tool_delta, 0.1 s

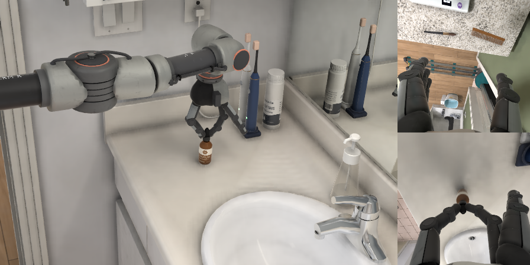R 48 861 1377, 0 100 0, 94 0 34, 6, tips 0 -14 144, 23 87 141, 0 10 145, -23 87 141. L -319 654 1924, 0 100 0, 43 0 -90, 126, tips 0 76 145, 23 -74 147, 0 -74 147, -23 -74 147. Base. Camera 952, 2 53 85, 100 -3 0

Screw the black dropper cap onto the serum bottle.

R500501505500500547494t500507497i500500500m500490496r500500500 L501500501 B500500500
